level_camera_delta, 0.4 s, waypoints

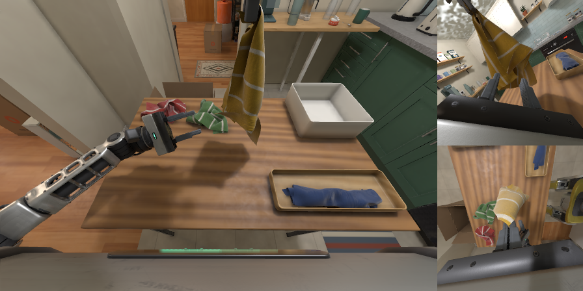R 53 67 327, 0 100 0, 17 0 -98, 2. L -69 295 290, 95 -16 26, 29 75 -60, 43. Base. Head 0 54. Camera 1339, 0 81 58, 100 0 0

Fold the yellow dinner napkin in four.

R500500500500500500498 L528495512500499501490
